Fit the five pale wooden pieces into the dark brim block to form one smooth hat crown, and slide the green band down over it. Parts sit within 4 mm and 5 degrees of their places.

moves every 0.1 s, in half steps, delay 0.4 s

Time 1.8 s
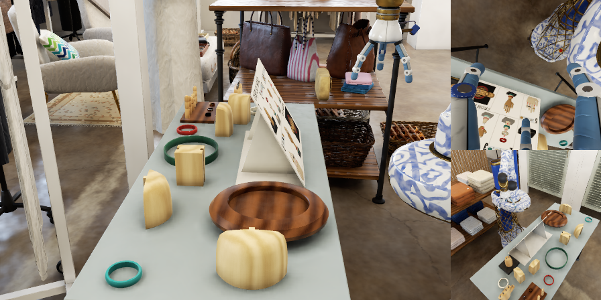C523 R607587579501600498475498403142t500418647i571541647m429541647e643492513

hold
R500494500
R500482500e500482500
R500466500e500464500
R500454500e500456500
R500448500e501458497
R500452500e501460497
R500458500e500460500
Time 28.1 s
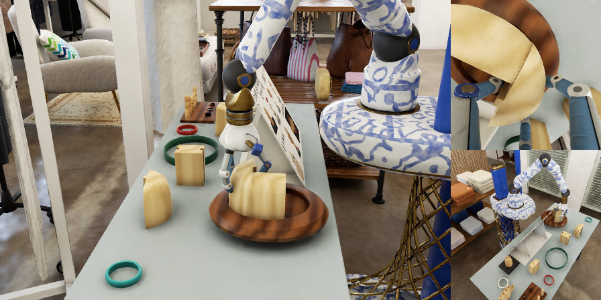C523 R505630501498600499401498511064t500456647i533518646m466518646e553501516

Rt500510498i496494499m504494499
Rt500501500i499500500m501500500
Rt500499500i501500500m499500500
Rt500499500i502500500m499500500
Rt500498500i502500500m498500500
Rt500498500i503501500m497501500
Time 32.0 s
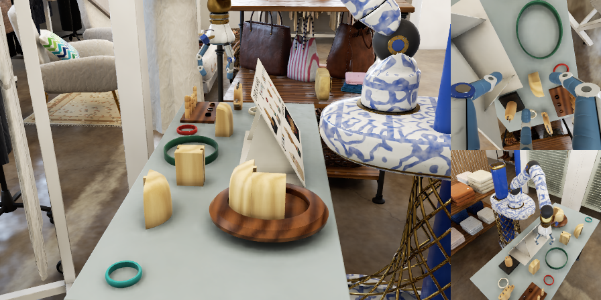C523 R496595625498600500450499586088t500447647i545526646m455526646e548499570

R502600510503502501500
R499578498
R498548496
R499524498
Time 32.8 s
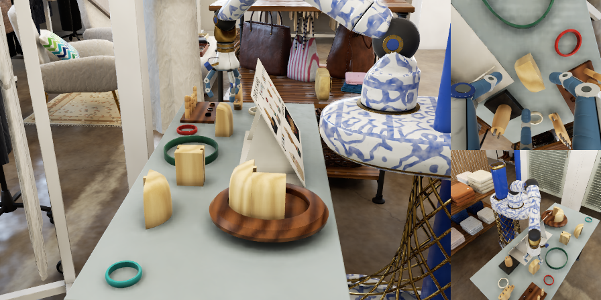C523 R500622648498600501464498593088t500447647i545526646m455526646e540519587

hold
R501522502t500502500i498499500m502498500
R503546503t500505500i496497500m504497500
R502564504499502498500t500505500i496497500m504497500
R496570502t500505500i496497500m504497500
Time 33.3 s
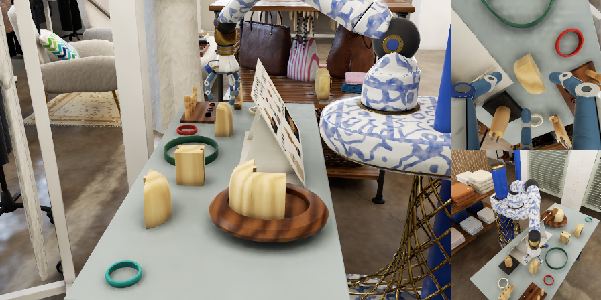C523 R500624648498600502464498593088t500447647i545526646m455526646e540520588

R496558502t500505500i496498500m504498500
R499540503t500505500i496498500m504498500
R501518502t500505500i496498500m504498500
Rt500501500i496498500m504498500
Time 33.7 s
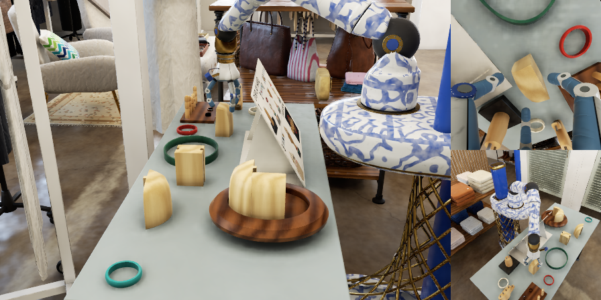C523 R500632648498600501465498594081t500451647i542524646m458524646e538525590

R500500500t500499500i496498500m504498500
Ri496498500m500500501
Ri496498500m499501500
Ri496498500m499501500
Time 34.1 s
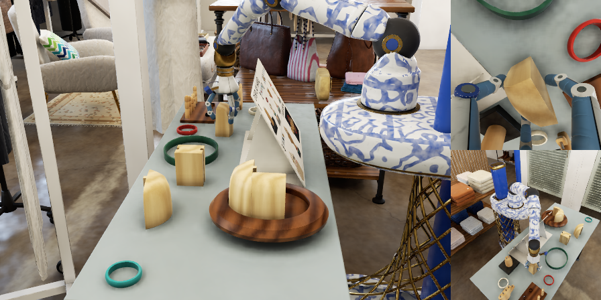C523 R500642649499600501465498594071t500457647i538522646m463521646e537532592

Rt500501500i500499500m501500500
Rt500506499i494496499m508496499
Rt500511498i488493497m515492497
Rt500514497i483490494m518490495
R500494500i482490494
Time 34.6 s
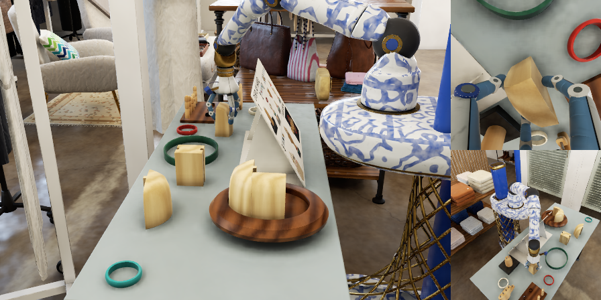C523 R500642649498600501465498594067t500456647i533519647m463521647e537531592

R500474500501498502500t500509498i481490494m516496496
R499448498i482491494m515499496
R500416500m516500496
R503392501e514444477
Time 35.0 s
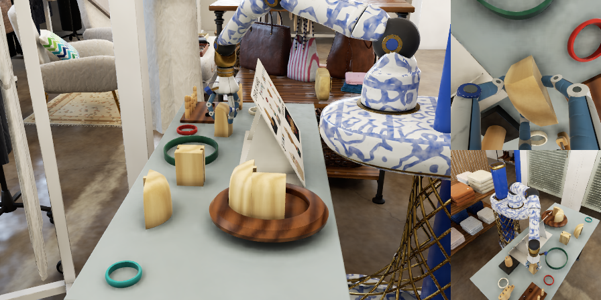C523 R500642649498600501465498594059t500462646i533518646m467515646e537531592

R504380500
R505374496
R505374485500496500500m515500496
R500378468499490498500
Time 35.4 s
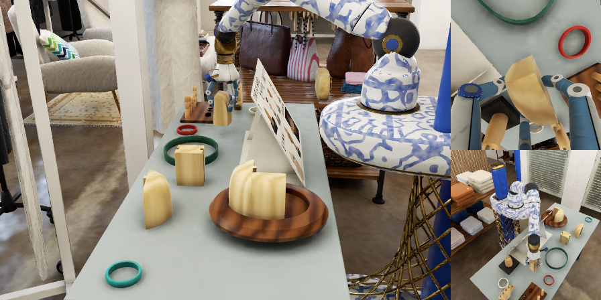C523 R500628649497600502464497593058t500463646i534518646m468516646e539524590

R491398437499480498500
R486420408499472498500i481491494m516501496
R491434393499466498500
R497440389499464498500
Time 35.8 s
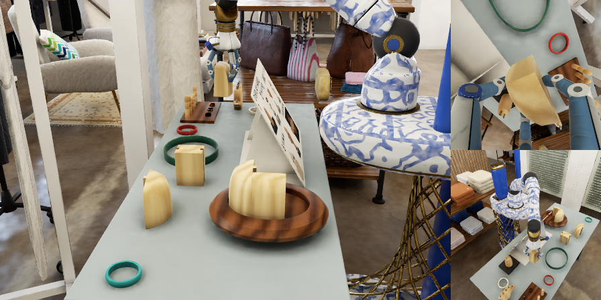C523 R501602646497600502462497592058t500464646i534519646m469516646e544510584

R501444392499464498500t500505499i480491494
R501444392497464499500
R505446390497464499500
R510448388499464498500
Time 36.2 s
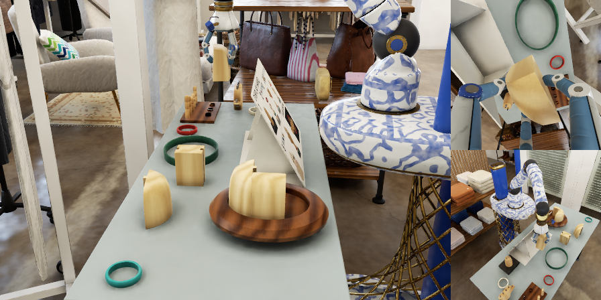C523 R499585627497600502443497582058t500464645i535519646m470518646e551496571

R517462383499464498500
R522476379499464498500
R524488380499464498500
R525494382497464499500t501504499i479492494m514500497
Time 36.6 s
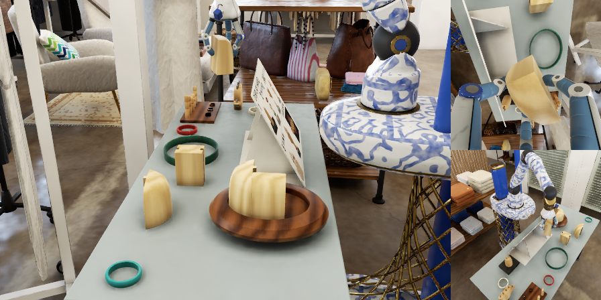C523 R499573603497600501423497564058t500464646i535519646m470518646e563485559

R528498378497464499500t501504499
R534498378499464498500t501504499
R540500382499464498500t501504499
R542502386497464499500t501504499
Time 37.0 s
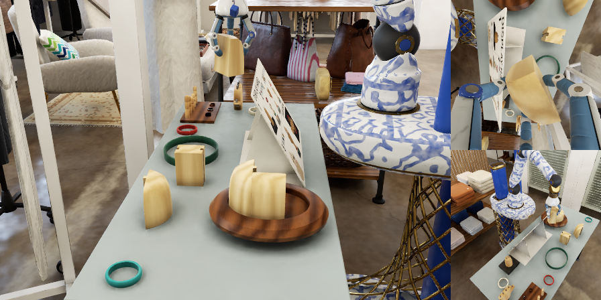C523 R504569574497600500408497538058t500464646i535519646m470518646e579478551

R548504385497464499500t501504499i479492494
R552510390497464499500t501504499
R553534403497462499500t501504499
R548560417499462498500t501503499
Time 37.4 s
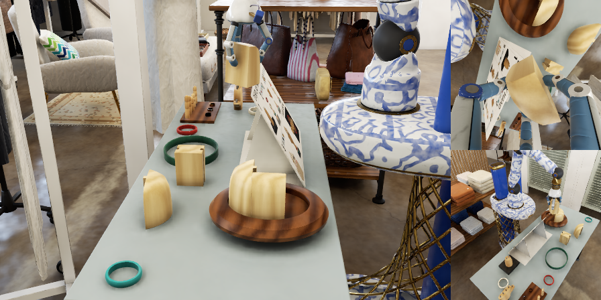C523 R511569551497600500401497515058t500464646i535519646m470518646e587475549

R542582424499464498500t501503499
R538598428498466501500t501503499
R533608439498468501500t501504499
R529612456497474499500t501504499e443522450
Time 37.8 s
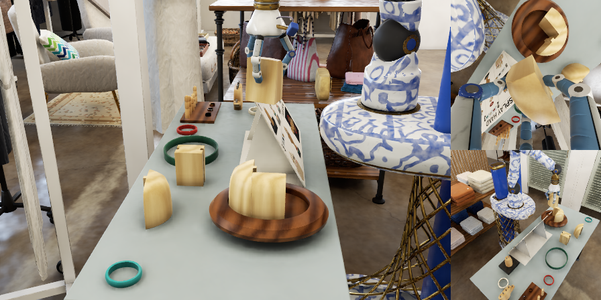C523 R522575528498600499401497487058t500464646i535520646m470518646e594474547

R515612479497484499500t501504499i478492493
R498604496t501503499
R481588506t501503499
R471572508t501503499
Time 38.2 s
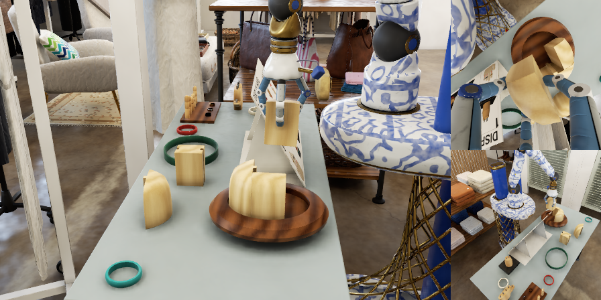C523 R530597514498600499407498463058t500464645i535520646m470518646e586476541

R477548507t501503499
R486526503t501503499
R494510502t501503499i478492493
R497504503t501503499
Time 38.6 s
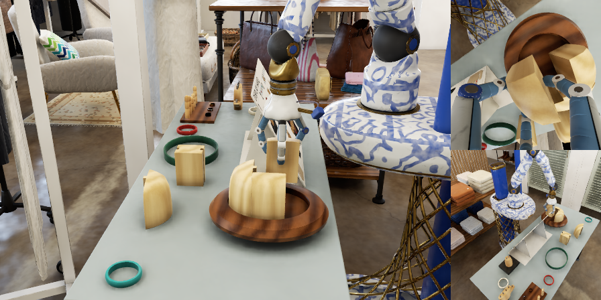C523 R528620512499600498409499458058t500464645i535520646m470518646e567486529

hold
hold
Rt501503500
Rt501503500
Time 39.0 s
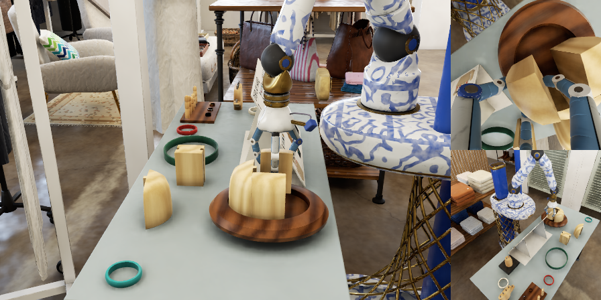C523 R526624513499600498409498459058t500464645i534520646m470518646e563488528

R498500501
R490504502498498501500t501503499
R481510501497496499500t501503499
R484514502497496499500t501503499
R492516501t501503499
